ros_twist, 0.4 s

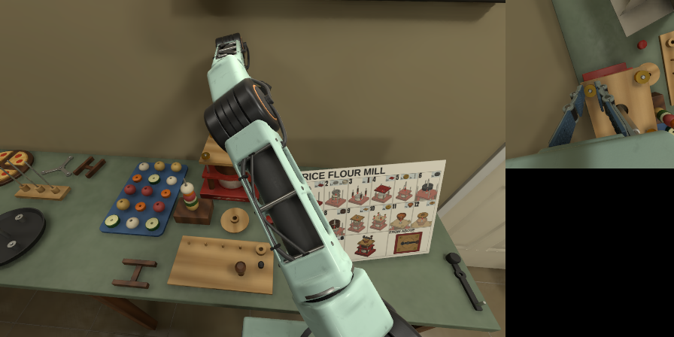R 645 188 212, -1 -20 -98, -100 5 0, 25. Base. Head 4 46. Camera 1 140 706, 69 5 -72, 7 -100 0

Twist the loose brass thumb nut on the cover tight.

twist: {linear: {x: 0.002, y: 0.000, z: 0.000}, angular: {x: 0.00, y: 0.01, z: 1.43}}
gripper: {position: 0.041}
cmd_vel: {linear: {x: 0.000, y: 0.000}, angular: {z: 0.000}}
head: {pan: 0.00, tilt: 0.00}
